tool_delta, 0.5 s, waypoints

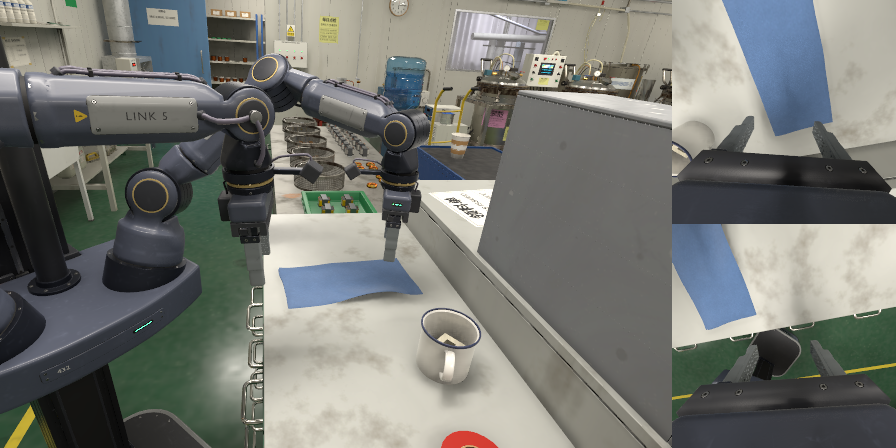R -97 309 496, 8 100 1, 7 1 -100, 75. L 129 354 661, 0 100 0, 13 0 99, 85. Camera 456, 3 43 90, 100 -6 0

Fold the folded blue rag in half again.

R461577477499495516500 L539496503500500570525
